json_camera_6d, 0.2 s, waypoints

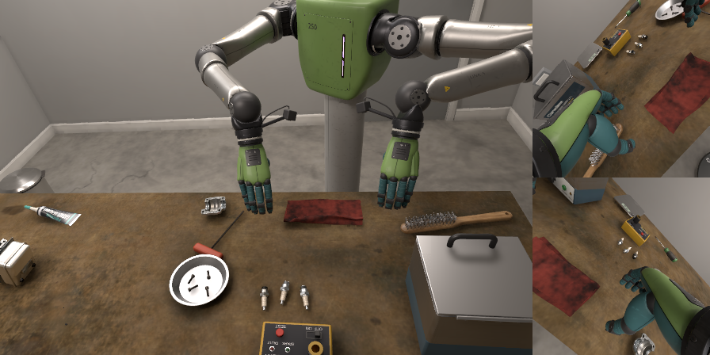R -2 44 897, 12 69 71, 9 71 -70, 76, tips 15 1 124, 21 93 125, 4 93 125, -13 93 122, -27 91 108. L 288 32 854, 12 69 71, 37 -70 62, 62, tips 15 -8 124, 21 -86 125, 4 -85 125, -12 -86 122, -27 -87 110. Camera 1611, -10 -77 -64
{"right": {"position": [-0.002, 0.044, 0.897], "rotation": [0.989, -0.144, -0.020, 0.089, 0.709, -0.700], "gripper": 0.076, "thumb": [0.015, 0.001, 0.124], "index": [0.021, 0.093, 0.125], "middle": [0.004, 0.093, 0.125], "ring": [-0.013, 0.093, 0.122], "little": [-0.027, 0.091, 0.108]}, "left": {"position": [0.288, 0.032, 0.854], "rotation": [-0.924, -0.188, 0.334, 0.365, -0.697, 0.617], "gripper": 0.062, "thumb": [0.015, -0.008, 0.124], "index": [0.021, -0.086, 0.125], "middle": [0.004, -0.085, 0.125], "ring": [-0.012, -0.086, 0.122], "little": [-0.027, -0.087, 0.110]}}

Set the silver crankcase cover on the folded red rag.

{"right": {"position": [-0.040, 0.034, 0.905], "rotation": [0.993, -0.090, -0.073, 0.012, 0.706, -0.708], "gripper": 0.079, "thumb": [0.015, 0.000, 0.124], "index": [0.021, 0.094, 0.125], "middle": [0.004, 0.094, 0.125], "ring": [-0.013, 0.094, 0.122], "little": [-0.028, 0.095, 0.107]}, "left": {"position": [0.326, 0.015, 0.844], "rotation": [-0.928, -0.178, 0.328, 0.355, -0.695, 0.625], "gripper": 0.062, "thumb": [0.015, -0.008, 0.124], "index": [0.021, -0.086, 0.125], "middle": [0.004, -0.086, 0.125], "ring": [-0.012, -0.086, 0.122], "little": [-0.028, -0.088, 0.109]}}
